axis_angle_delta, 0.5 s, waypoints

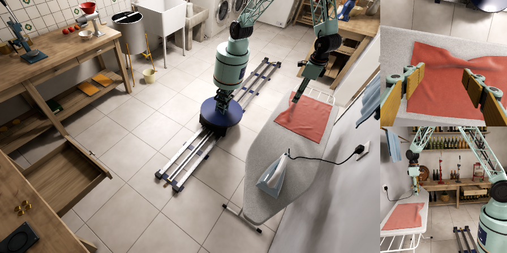R 636 -372 1064, 0 1 -100, 0 100 1, 85. Base. Camera 631 -1543 1864, -37 53 -76, 81 59 2

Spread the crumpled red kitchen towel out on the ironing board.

position: -2.9 -6.8 -8.4; rotation: -0.96 -0.27 0.03 0.6; gripper: 1.3
base: 0.0 0.0 0.0
